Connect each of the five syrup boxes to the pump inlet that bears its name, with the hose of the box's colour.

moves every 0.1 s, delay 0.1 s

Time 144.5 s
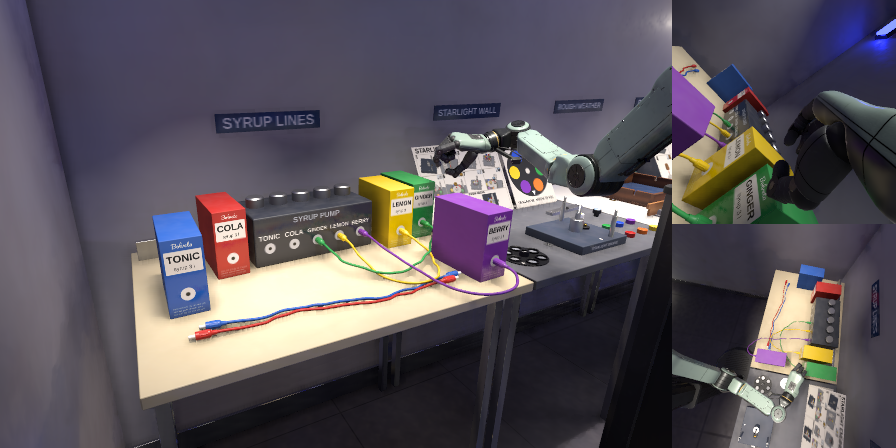C518 R577562576435575514425440471014t522533629i523579631m508552589r487548579e650550499

R500480500e500480500
R500483500e500481499
R500489500e500484499
R500495499e500491499
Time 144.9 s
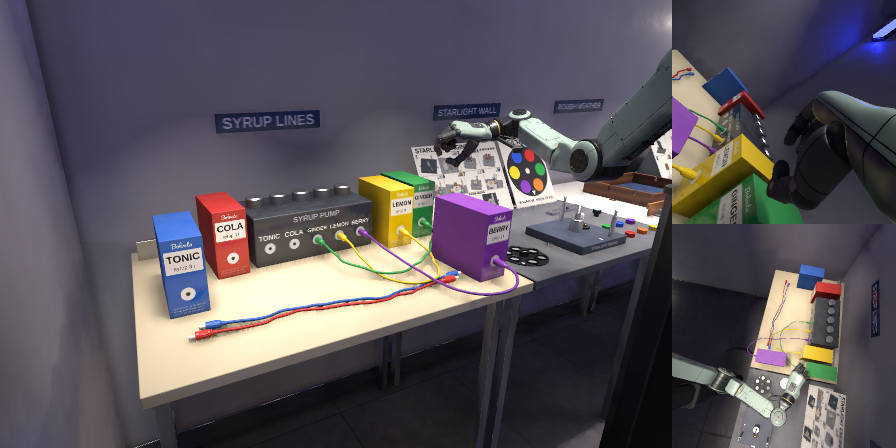C518 R577554577435575514425440471014t522533629i523579631m508552589r487548579e650541499

hold
hold
hold
hold
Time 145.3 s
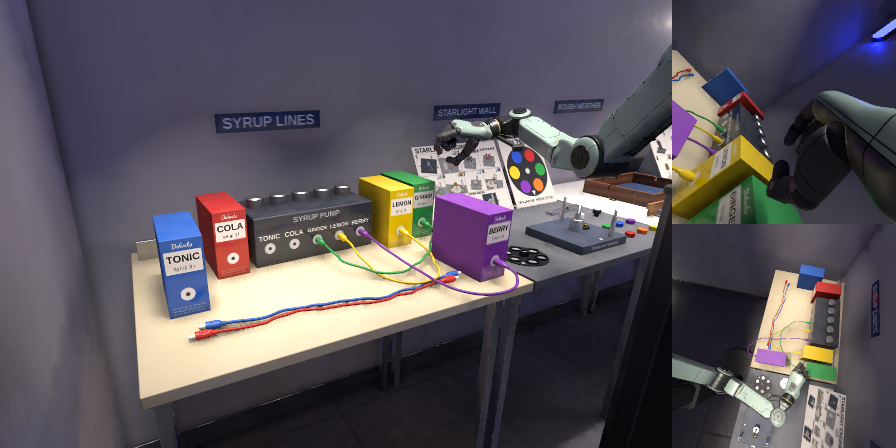C518 R577554576435575514425440471014t523533629i523579631m508552589r487548579e650539498

hold
B505500498
B513500495
B521500491
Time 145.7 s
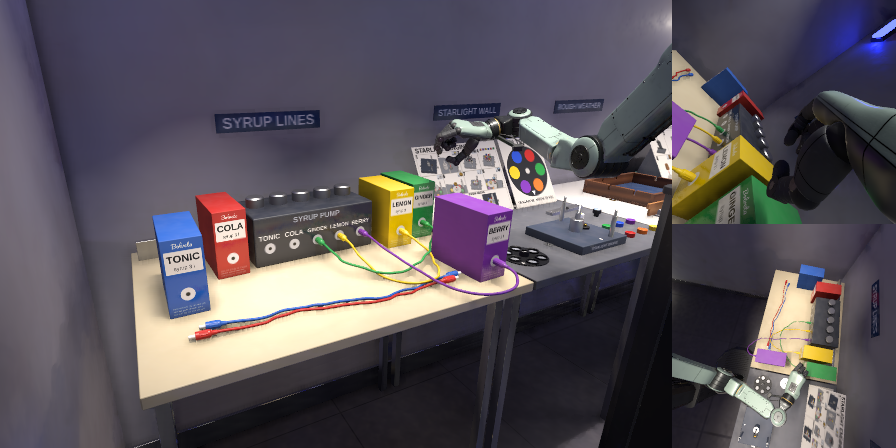C518 R576553576435575514425440471014t522533629i523579631m508552589r487548579e649539498

B528500488
B535500485
B541499482
R500500500 B546499480
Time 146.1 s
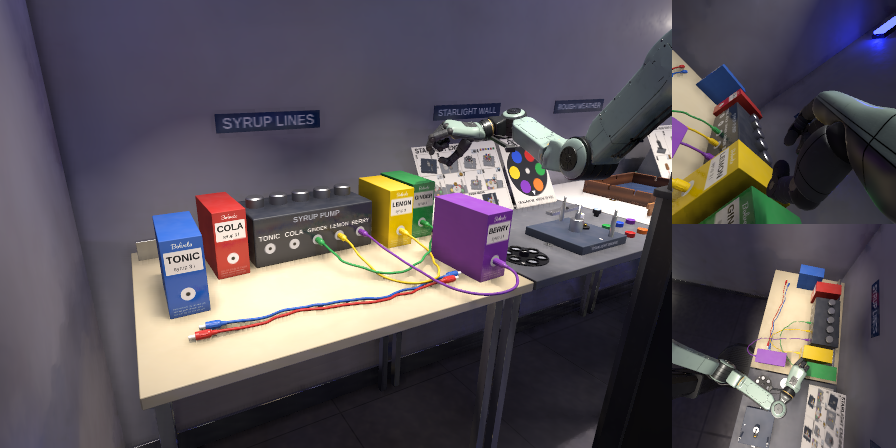C518 R569553573436575516424440474014t523533629i523579631m508552589r487548579e640539493

B551499480
R499500500 B555499478
B558499476
B560498475
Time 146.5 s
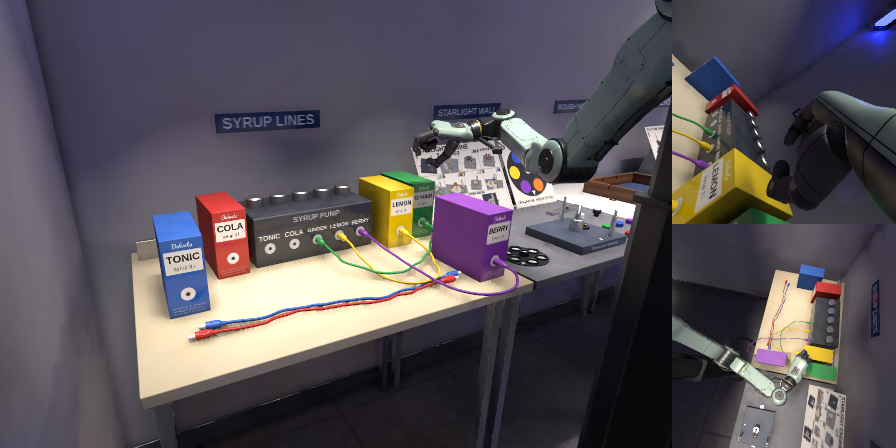C518 R558554570437575521423440479014t523533629i523579631m508552589r487548579e624539485

B561498474
B561499476
B560499477
B558499475
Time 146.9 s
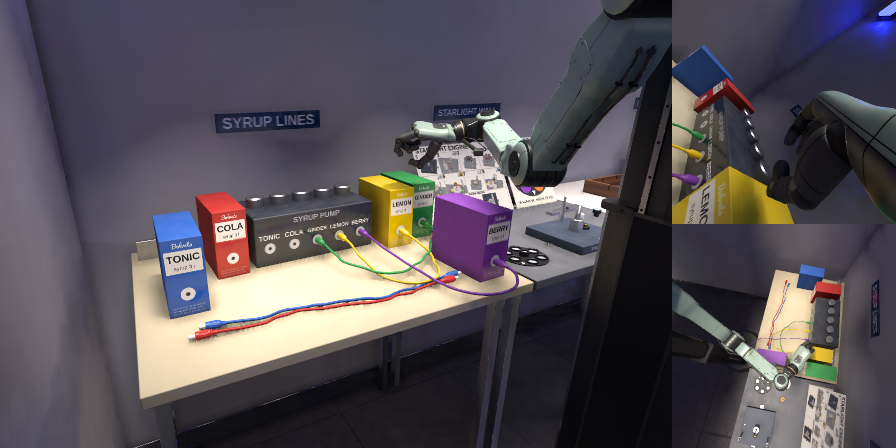C518 R544554566439575526421440485014t523533629i523579631m508552589r487548579e603539477

B555499477
B551499479
B546499481
B541499483
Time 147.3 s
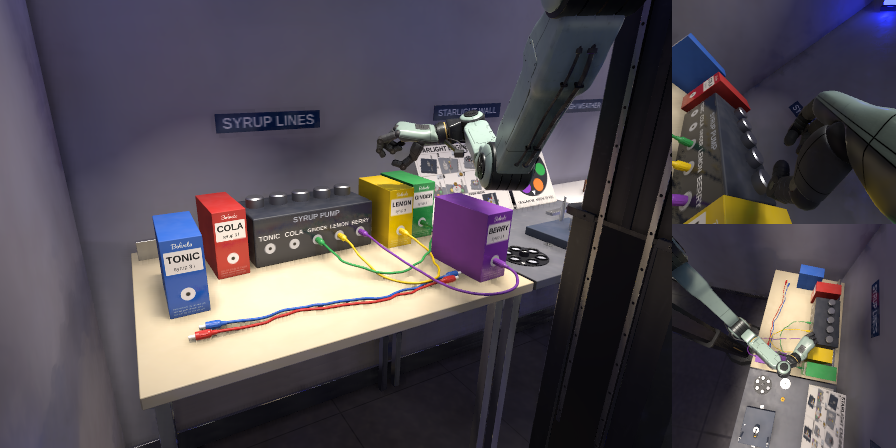C518 R531554564441575530420440491014t523533629i523579630m508552589r487548579e584539471

B534499486
B527499489
R501499500 B520500493
B513500497
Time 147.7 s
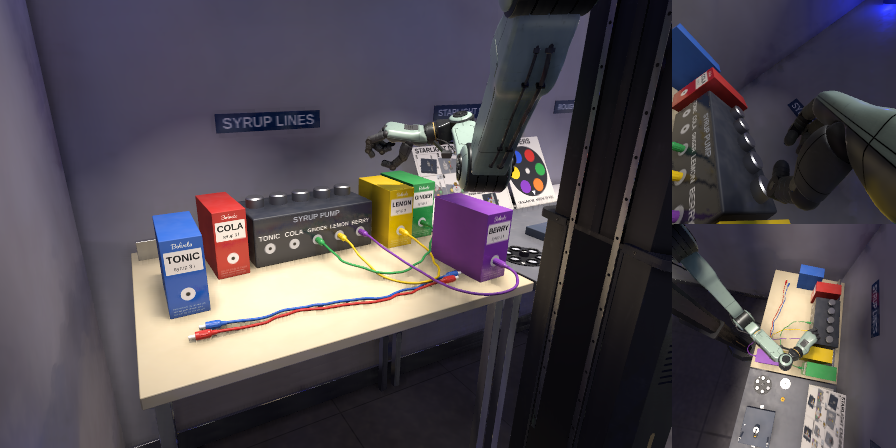C518 R523554563442575532420441494014t523533629i523579631m508552589r487548579e570539467

hold
hold
R502500500
hold
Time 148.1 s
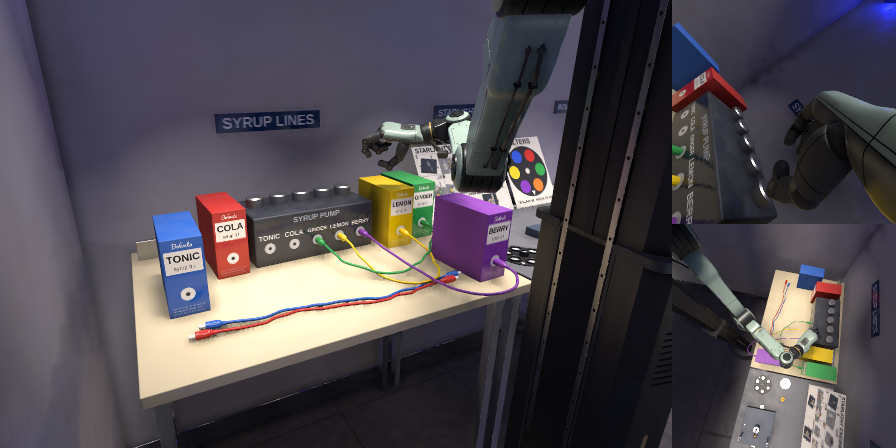C518 R523553563442575533420440494014t523533629i523579631m508552589r487548579e569539467

hold
hold
R494501491500502499500
R489502482499504497500
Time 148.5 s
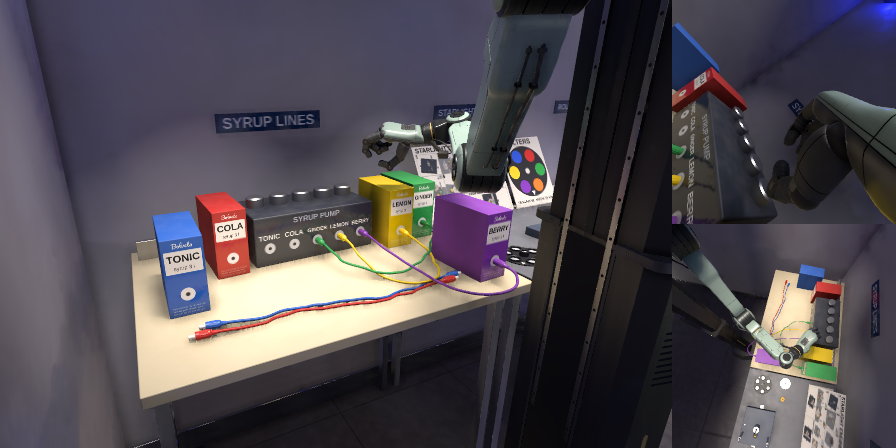C518 R522554563442575533420441495014t522533629i523579630m508552589r487548579e569539467

R484504474499505496500
R479505469498507495500
R475506465498508494500
R473506462497509494500
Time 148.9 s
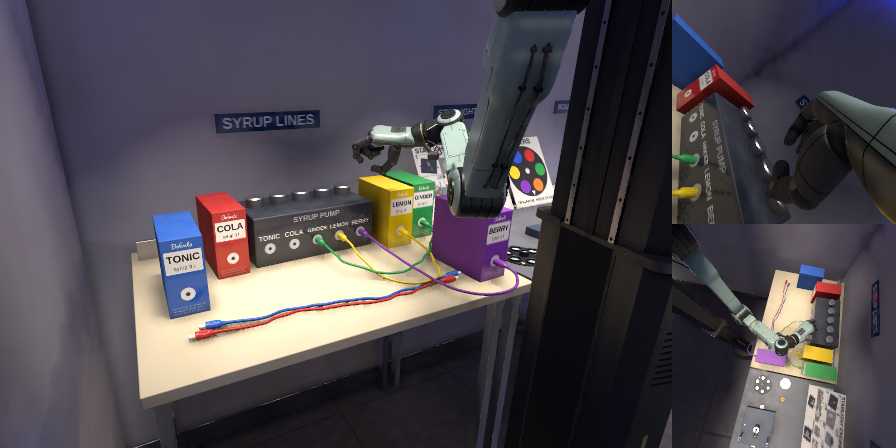C518 R515556551452580536415447504014t523533629i523579630m508552589r487548579e564549454

R471506460497510494500
R468507456496511493500
R465509452495512492500
R465510451494512493500
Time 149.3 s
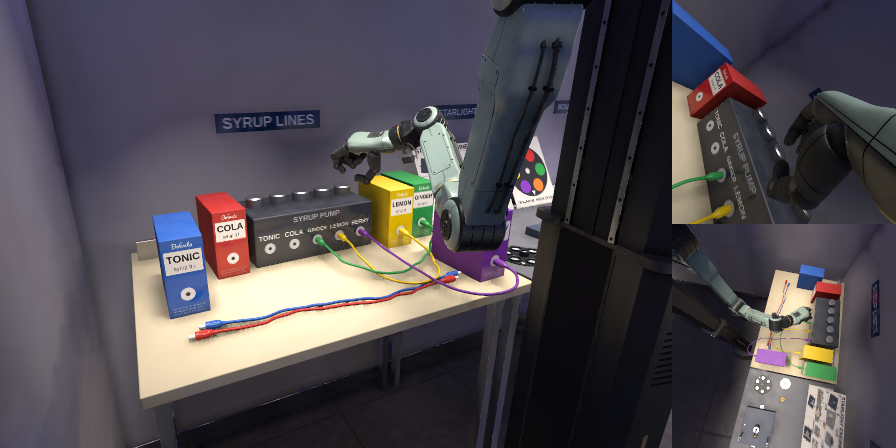C518 R500560529470587538412459525014t523533629i523579630m508552589r487548579e556560429

R467511453494512494500
R468512458495511494500
R468513460495509495500
R468515462495509497500
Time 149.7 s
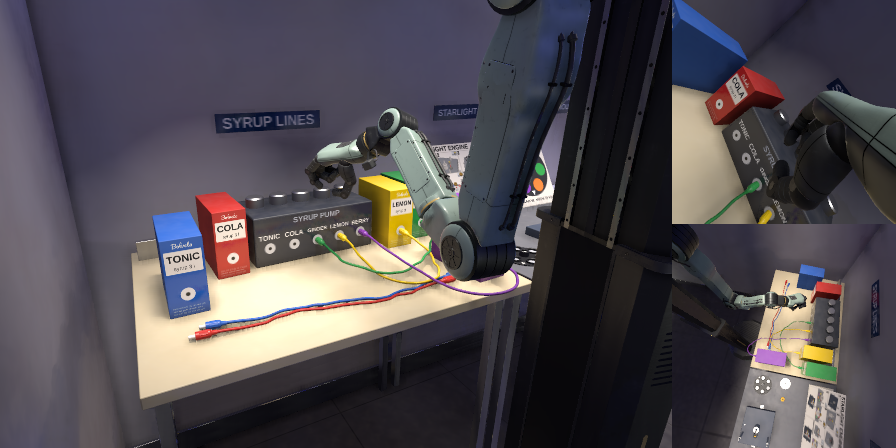C518 R488565512483592535414469541014t523533629i523579630m508552589r487548579e554563416

R468517464495509498500
R468518464496508498500
R468519464495508498500
R468520465495509498500
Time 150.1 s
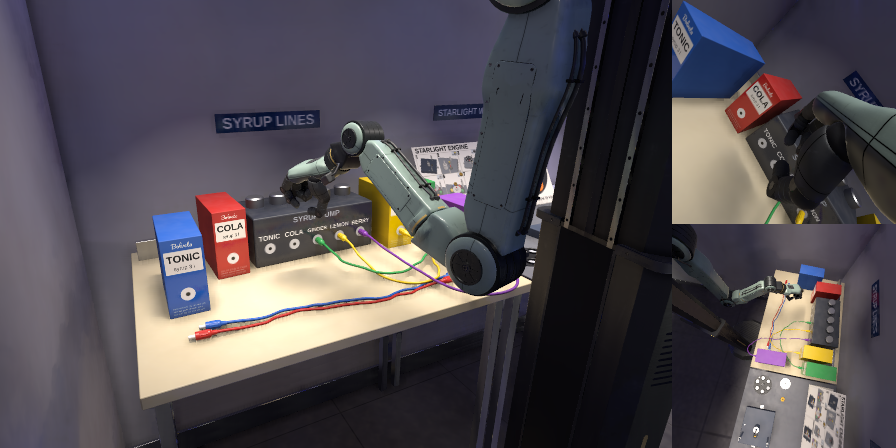C518 R474573495492595530420476555014t523533629i523579630m508552589r487548579e554564407

R468520465495509498500
R465522464494509498500
R464523464494510498500
R463524462494510499500
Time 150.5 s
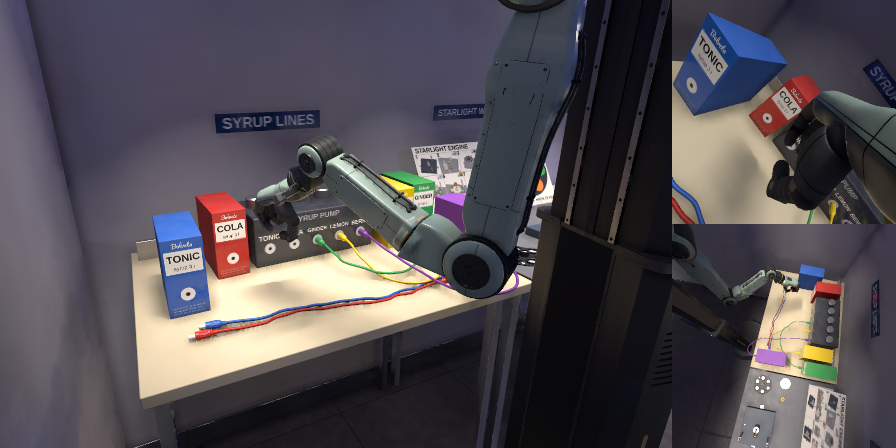C518 R459582479499597523428484568014t523533629i523579630m508552589r487548579e552564406

R463524460494510499500
R463523460494510499500
R463522461493510500500
R463523463493510500500
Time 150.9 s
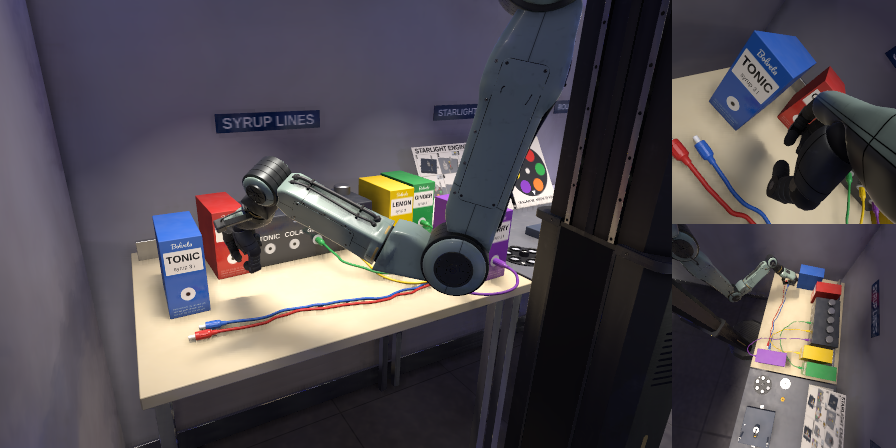C518 R442593461504599514440491580014t523533629i523579630m508552589r487548579e542563407

R464526464494510500500
R467528466494509500500
R471530470495508501500
R478531476497506502500
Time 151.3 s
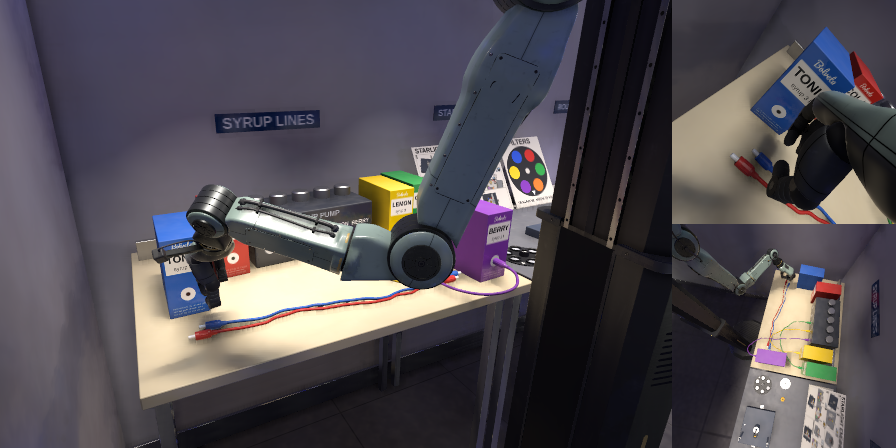C518 R427605444506600504453499588014t523533629i523579630m508552589r487548579e528559406

R486531483499504502500
R492528491
R497524497499501501500
R498519499
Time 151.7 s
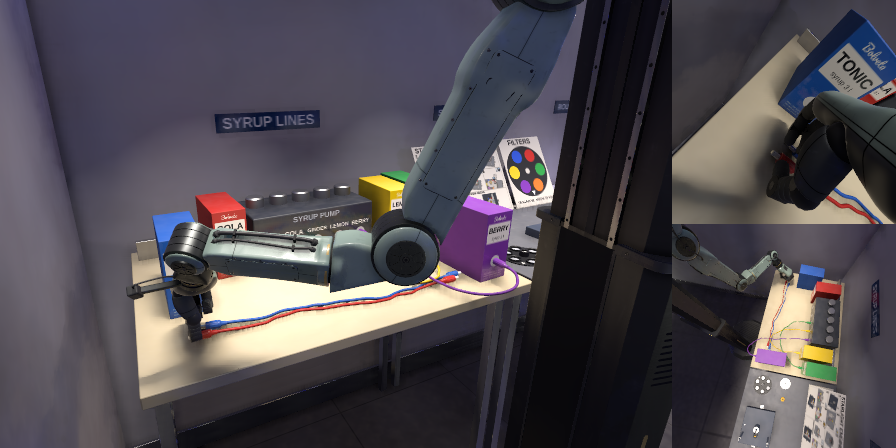C518 R421619438505600503458500591014t523533629i523579630m508552589r487548579e521557404

R500514498
R505506491
R510501484
R511499481500499501500
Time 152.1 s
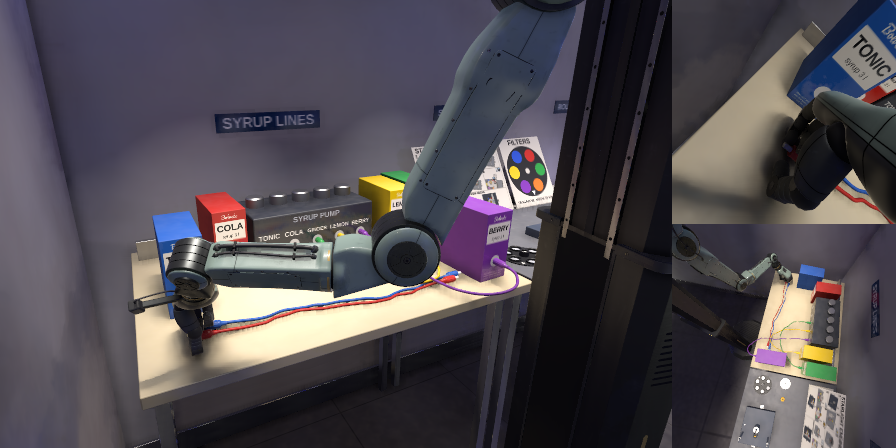C518 R422624435505600502459500591014t523533629i523579630m508552589r487548579e521557403

R511497482499499502500
R509487491498499504500
R509482502496497507500
R514485513492494513500
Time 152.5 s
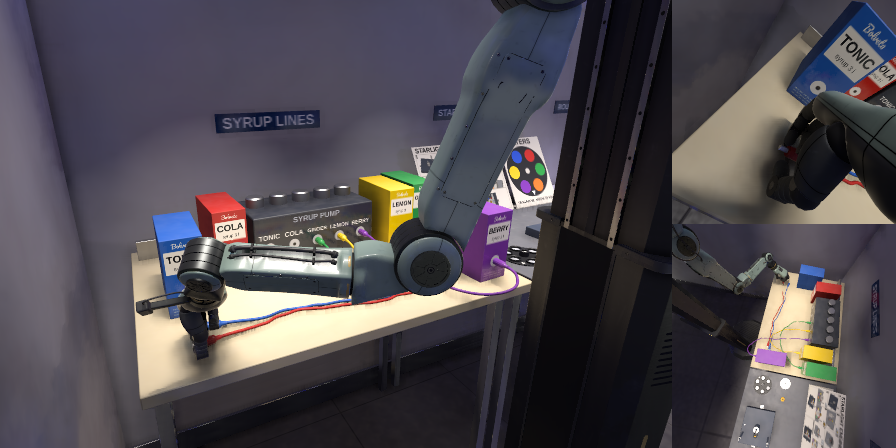C518 R426620429499600500457499590014t523533629i523579630m508552589r487548579e529559401

R519489519490492517500
R519491519491493516500
R514493514494495512500
R507498507497497506500
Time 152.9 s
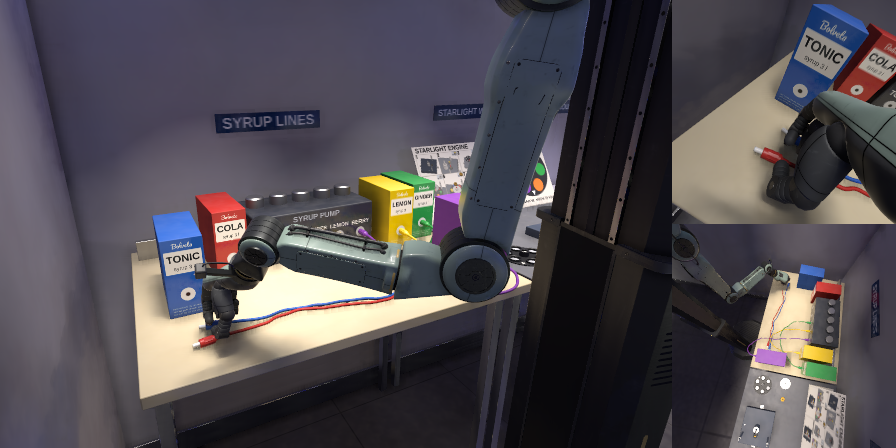C518 R433615436478597486448500585014t523533629i523579630m508552589r487548579e547563403

hold
R499500500
hold
hold
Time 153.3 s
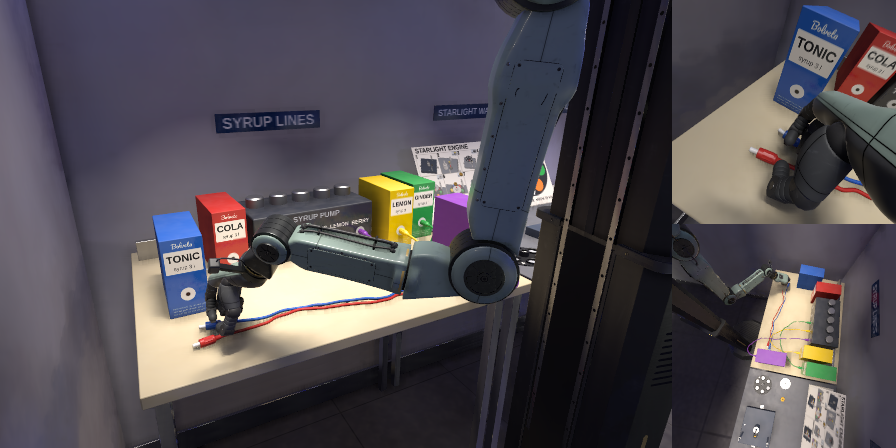C518 R434614437475596484446500584014t523533629i523579630m508552589r487548579e552564403

hold
hold
R500500500
hold
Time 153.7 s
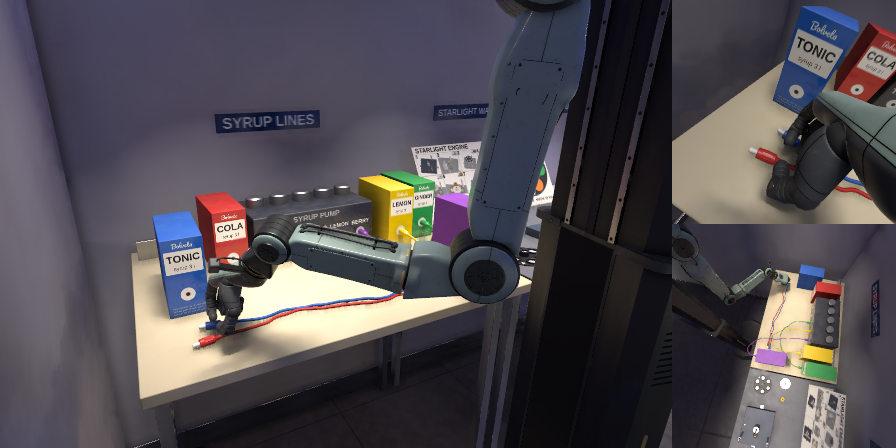C518 R434614437475596484446500584014t523533629i523579630m508552589r487548579e552564403

hold
R500510501t500502500i500498500
R499519502500499500500t500505500i501495500
R498521502500498500500
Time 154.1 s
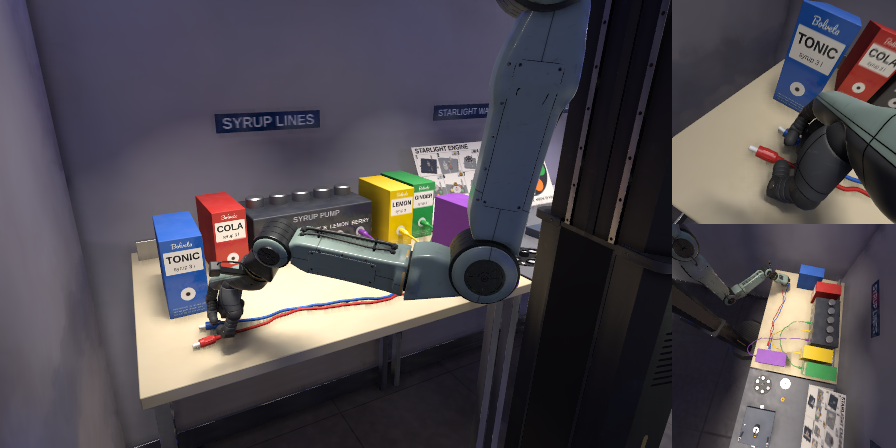C518 R434617437476596484446500584012t523534629i523578630m508552589r487548579e551564403

R498519501i501495500
R500514501i500495500
R501508500t500501500i500495500
R501505500t499502500i500495500
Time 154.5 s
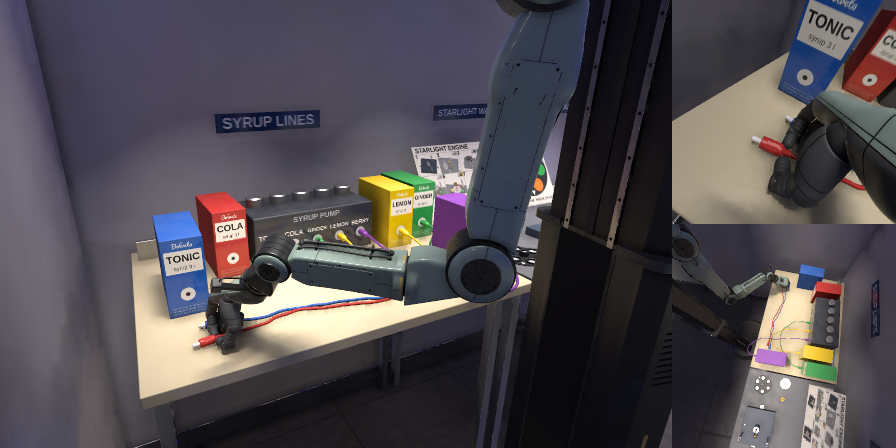C518 R433624438476596484444500583005t523538628i524571630m508552589r487548579e551564403

Rt499502501i500495501
Rt499503501i500496501
R500505500t499503501i500495500
Rt500506498i501494497m500500499r500500499
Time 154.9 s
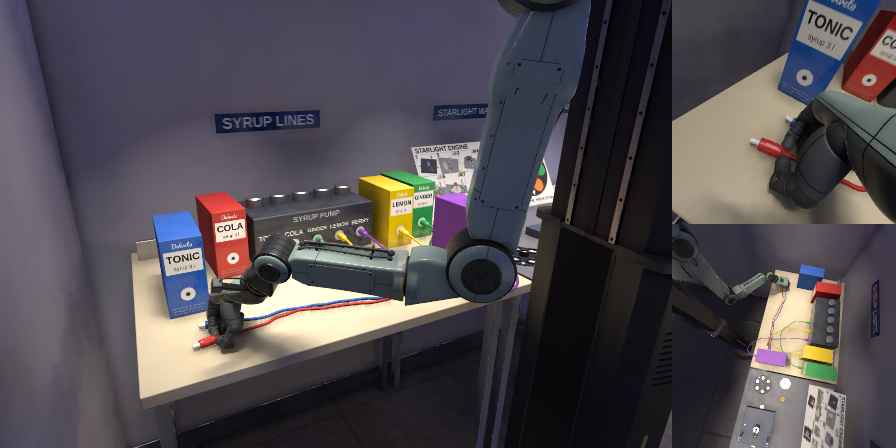C518 R433624438475595484445500583000t523540628i525567631m508552589r487548579e550564403

Rt501513494i502488492m500500496r500500497
Rt502519490i504483488r500500496
R499504500t502519491i504482489m500500496
R493502497500502500500i504483490m500500496r500500497
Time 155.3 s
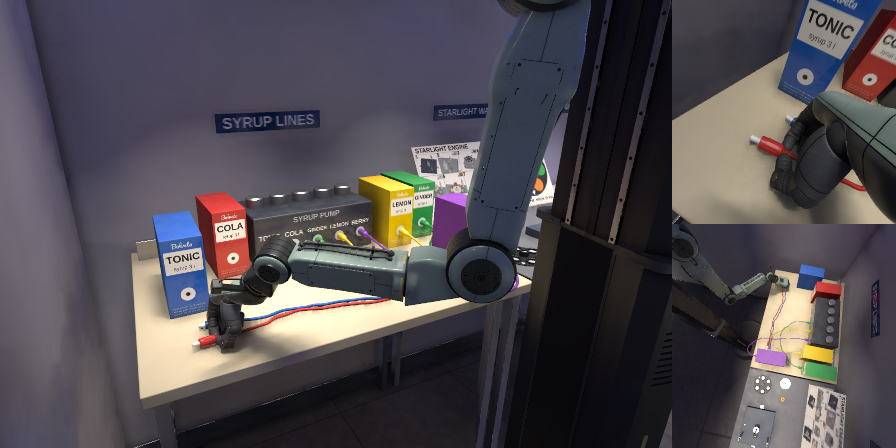C518 R433624438475596484445500583000t523542627i525565629m508552586r487548576e550564403

R485500492500506500500m500500496r500500497
R474496484500512500500t503519491m500500496r500500497
R464491479500517500500i504482489m500500496r500501497
R458487477500520499500
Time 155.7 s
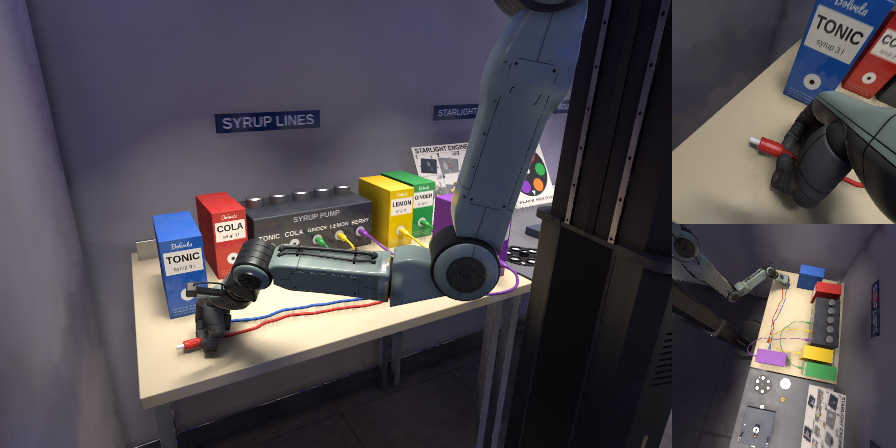C518 R424623433473595487456500590000t522543627i525565630m508552581r487548572e544563403

R458484477500521499500t503519490m500500497r500501497
R467481482498523500500
R479479489496526500500m500501498r500501498
R491481496495526500500
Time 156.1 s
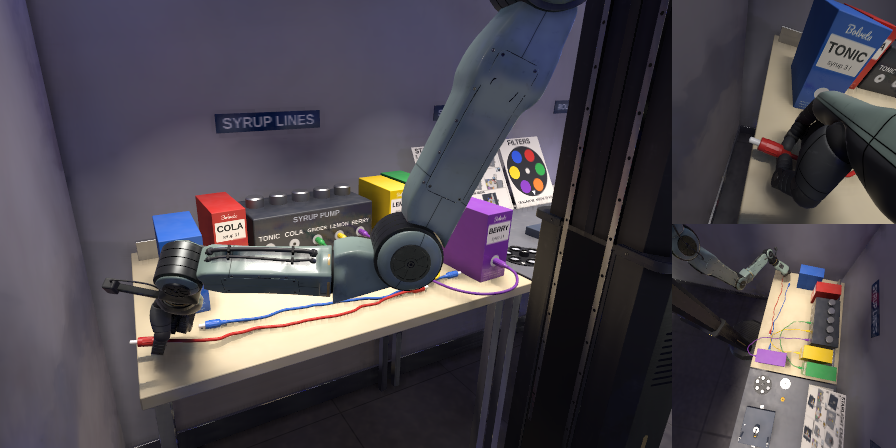C518 R408616425470595495490502599000t522543627i525565630m508553577r487550569e521557400

R499485500493526500500m500501499r500502499
R504488503492527501500
R505489504493527501500
R506490505494526502500
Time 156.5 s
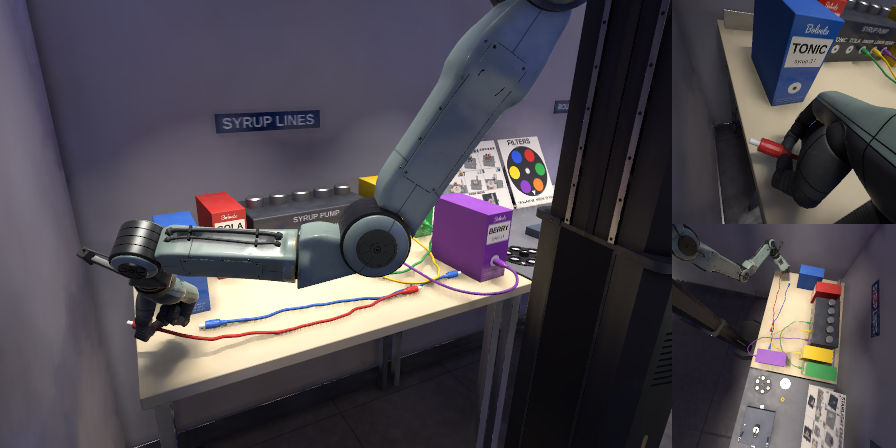C518 R408609425467594498531513594000t522543627i525565630m508554576r487552568e508550399

R507490506494526503500
R509491508493527503500
R511492511494526504500
R520493519495522505500
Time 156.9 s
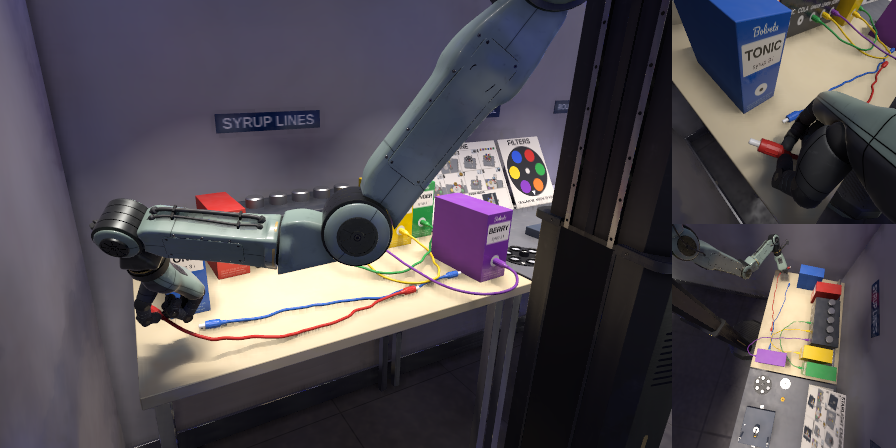C518 R411605428462592505565523572000t521543627i525565630m508554576r487552568e502546400

R531493529495517506500
R537493535495514506500
R538493538495512506500
R535494540496510506500
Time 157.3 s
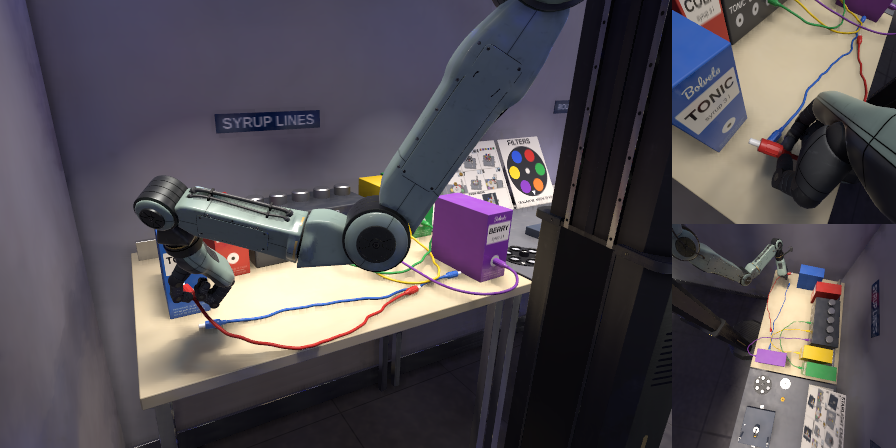C518 R424601441455589508578535551000t521543627i525565630m508554576r487552568e510552406

R531494542497509506500
R524490545499506505500t504518491i504483489r500500499
R516487548500502504500t503514494i503486493m500501499
R509488551500499503500t502513494i502487493
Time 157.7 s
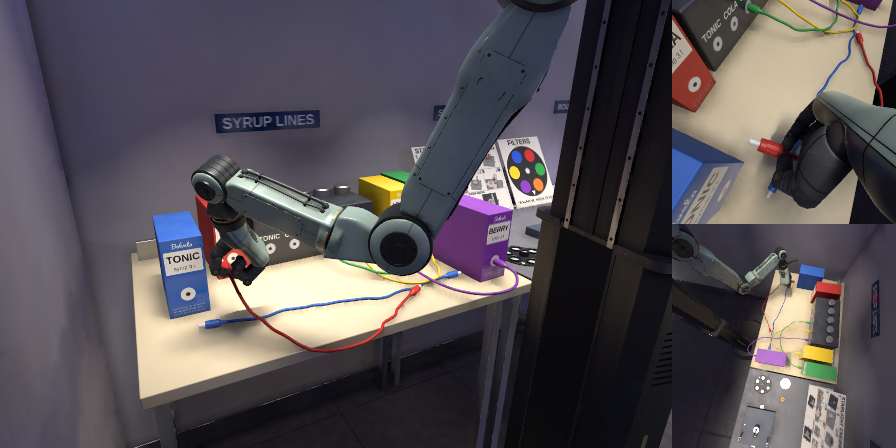C518 R437596464447585510580545541000t521543628i525565630m508554576r487552567e522556414

R505491552500499503500t502509496i502490495
R500501550497503500500t502512495i501489494
R494513545493506497500t503514494i500487492
R491520535492507496500t504517492i503484490
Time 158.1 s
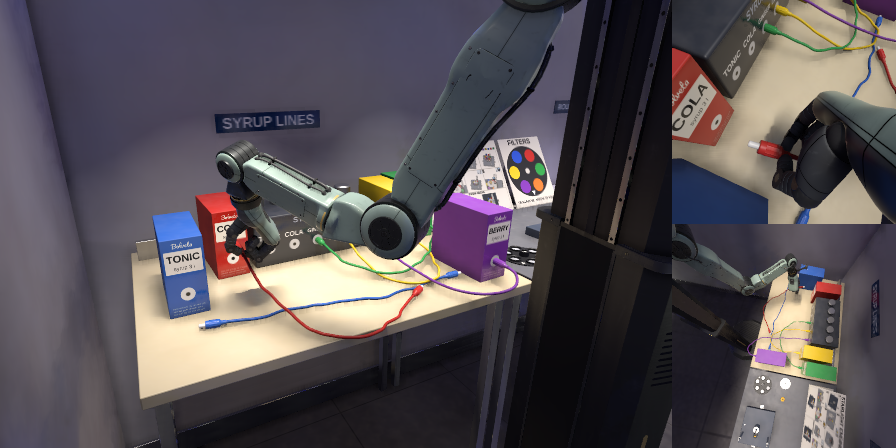C518 R437596483447584507580547537000t520542628i525565631m508555575r487552567e520554421

R491524523492507496500t504519491i504482489
R492525516491507497500t504520489i504481487
R494522511492505498500t505520489
R497519507494503498500
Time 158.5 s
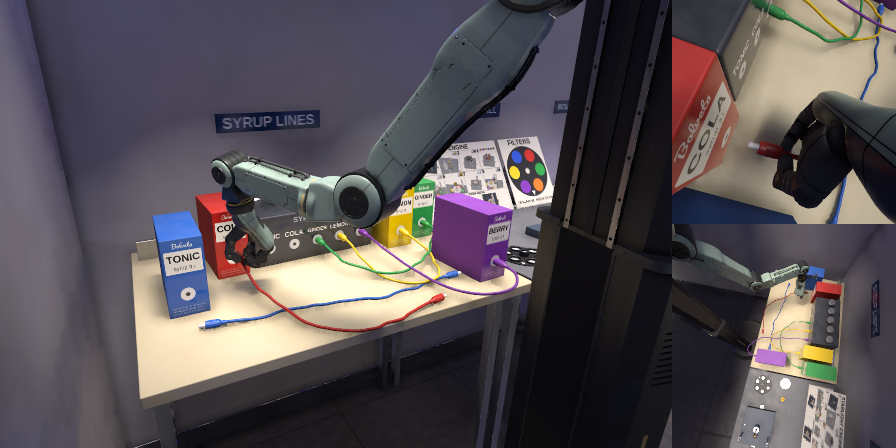C518 R434607494451587500585547522000t520543628i525564631m508555575r487552567e509545434

R499512503497502499500
hold
R500500499500500500500t505519490i504481488
Rt504515493i503485491
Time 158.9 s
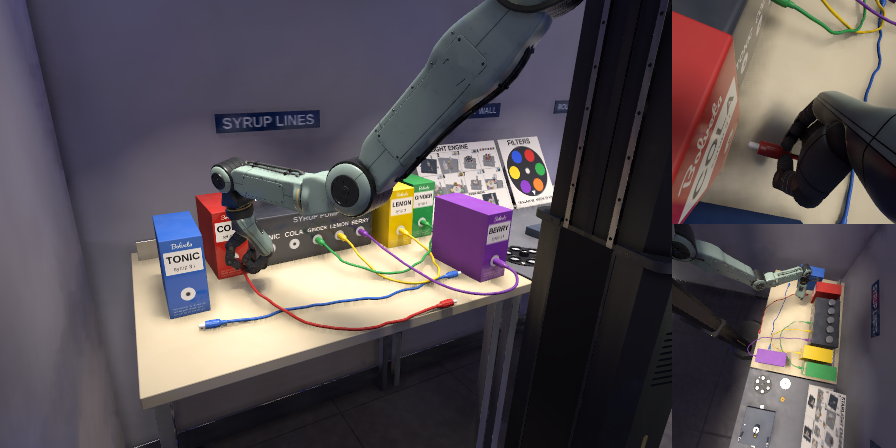C518 R433611495452588498586547518000t520543628i525564631m508555575r487552567e505541438

Rt503511496i502489494m500500499r499501499
Rt503510496i502490494
R499503502501499500500i502490494
R497506505501498500500m500500501r500500501
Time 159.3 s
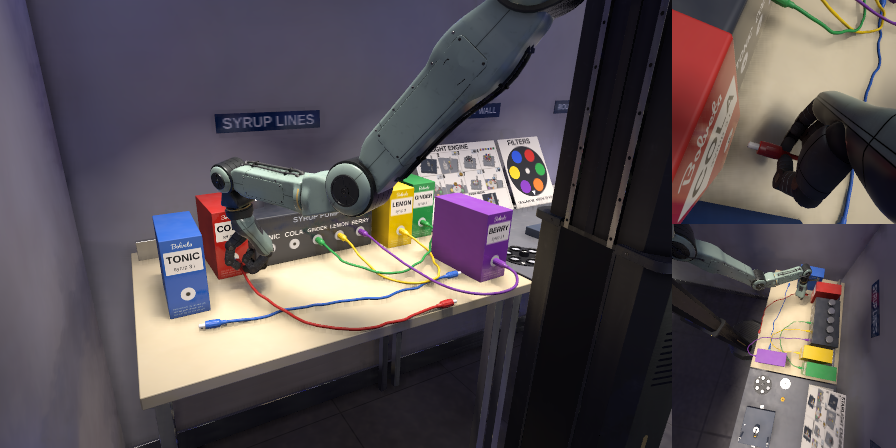C518 R433611495453588497586547519000t520542628i525565631m508555574r486553566e505541438

R496506507501498501500
R496504508502499501500t503512495i502488493
R497501505
Rt503510496i502490494
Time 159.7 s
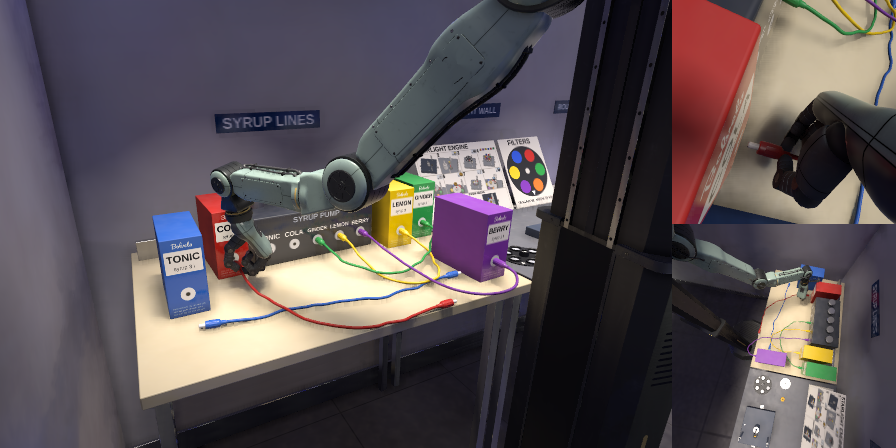C518 R431614498452588498585547522000t520542628i525565631m508555575r486552567e504539439

R501500500500499500500
hold
hold
R499499503500501500500
